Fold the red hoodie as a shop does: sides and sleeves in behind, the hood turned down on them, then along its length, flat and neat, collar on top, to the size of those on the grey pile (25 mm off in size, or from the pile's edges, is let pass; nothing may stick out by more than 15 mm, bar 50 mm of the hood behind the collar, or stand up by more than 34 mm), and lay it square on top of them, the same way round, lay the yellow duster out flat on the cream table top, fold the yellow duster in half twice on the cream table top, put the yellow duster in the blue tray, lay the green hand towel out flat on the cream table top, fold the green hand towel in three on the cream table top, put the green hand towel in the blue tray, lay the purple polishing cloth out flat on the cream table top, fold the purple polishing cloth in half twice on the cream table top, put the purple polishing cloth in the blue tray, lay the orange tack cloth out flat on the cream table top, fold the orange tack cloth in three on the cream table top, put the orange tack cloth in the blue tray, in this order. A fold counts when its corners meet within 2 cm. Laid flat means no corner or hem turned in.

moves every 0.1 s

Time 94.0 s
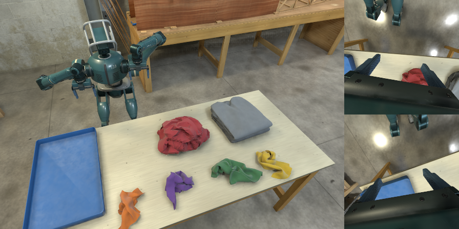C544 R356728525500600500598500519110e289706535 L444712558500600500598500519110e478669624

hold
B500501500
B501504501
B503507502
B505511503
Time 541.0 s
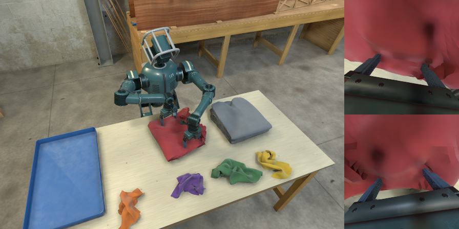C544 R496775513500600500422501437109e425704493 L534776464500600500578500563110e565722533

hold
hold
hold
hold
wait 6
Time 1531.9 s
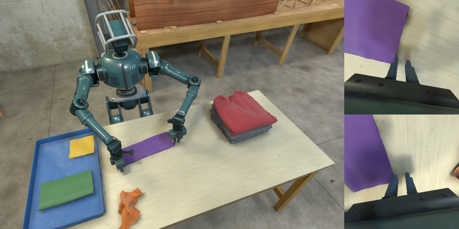C544 R425782417503600494544493410020e371696465 L509782469496600498590504544020e539709538

R502489495496500498500 L505489502
R501486496497500499500 L504486501
R501486497498500499500 L503486502
R499487501499500499500 L502487503
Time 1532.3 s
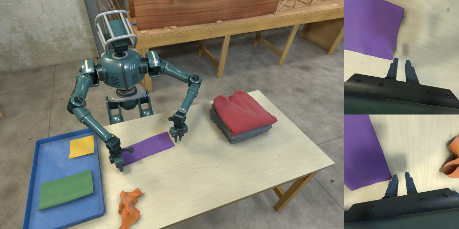C544 R426777415505599489543488411020e369692465 L511778470497600498590504544020e540706539

R497487505 L501487503500500501500
R496487506 L500487503499500502500
R496488506 L500488503499500502500
R496488506500500500500 L500488503
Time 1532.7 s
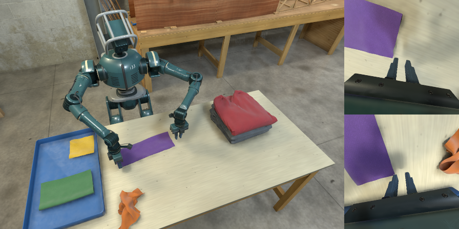C544 R424771418506599488543487411020e365688465 L511771472495600497590506544020e542704542

R497488506 L500488504500500502500
R497488506 L500488504499500502500
R497488506 L501488504499500502500
R496488506 L501488504e504492506
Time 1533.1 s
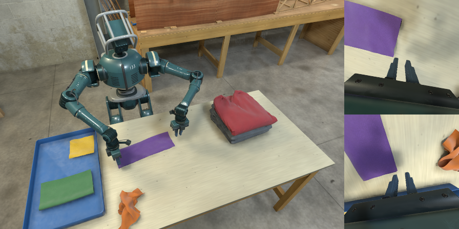C544 R423766420506599488543487411020e361683465 L512766473492600496589509544020e543702545

R496488505e494489502 L501489503500500501500
R498493503 L500493502500500501500
hold
L500501500
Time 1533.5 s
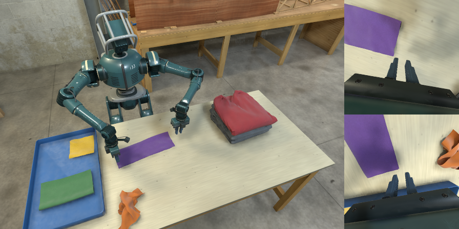C544 R422762422506599488543487411020e359680466 L512763474491599496589510544020e544699546

hold
hold
hold
R500500500 B500502501
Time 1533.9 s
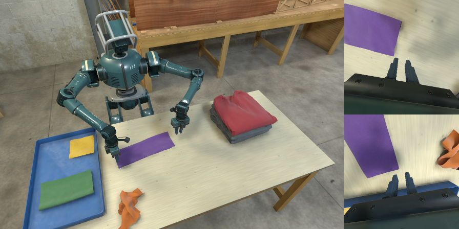C544 R422762422506599488543487411020e360680466 L512763474491599496589510544020e544699546

B500508502
B499516505
B499523507
B499528509
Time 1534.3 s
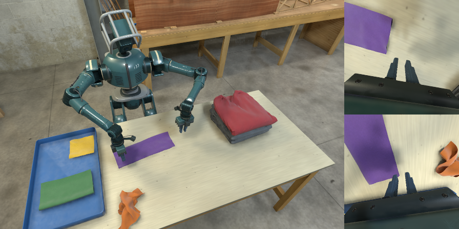C544 R432762425506599488545487412020e367680467 L521762478491599496588510546020e550699550

B499529509
B499528509
B499523507
B500517505
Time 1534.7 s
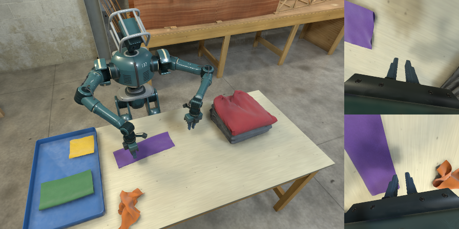C544 R446762429506599489547487413020e381680470 L534763485491599495587510548020e562699557

B500508503
hold
hold
hold
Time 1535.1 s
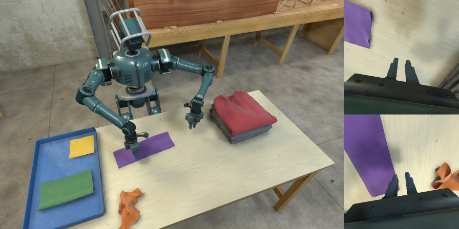C544 R447762429506599489547487413020e384680470 L535762485491599495587510548020e564699559

hold
hold
hold
R501500501500501500515 L500500501500499500506
R505500506501507500500 L503499508501493503500
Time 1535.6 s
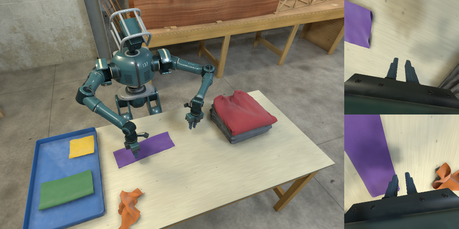C544 R448762429506599489547487413022e384680470 L535763486491599495587510549020e564699559

R509501512502514500500 L506497516502487506500
R511500515502516500500 L507496520502485507500
R512500516502517500500 L507495520503484507500
R511500515502517500500 L507495519503484507500
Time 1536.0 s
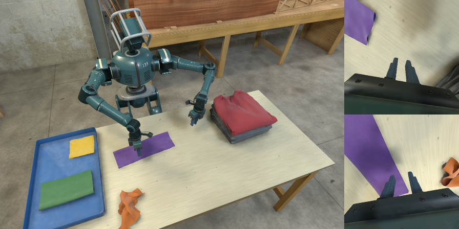C544 R452763435504599490525490404035e388679471 L538761493482598496573516567026e567699568

R511500514502517500500 L507496519502485507500
R511500514502516500500 L507496519502485507500
R512501515503516500500 L507496519503484507500
R512501515503516499500 L508496519503484507500
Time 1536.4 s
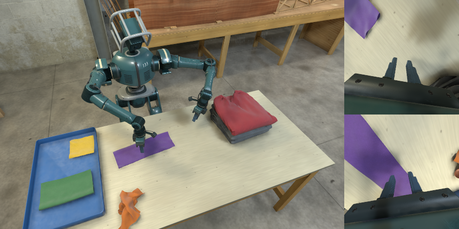C544 R457763441502600493503493400035e392678471 L541759501474596494555520581026e568698579

R512501515502517499500 L509496519503485507500
R512500515502517500500 L509495519502485507500
R512501516502517500500 L508495518502484507500
R512501516502516500500e513496503 L508496519503484508500
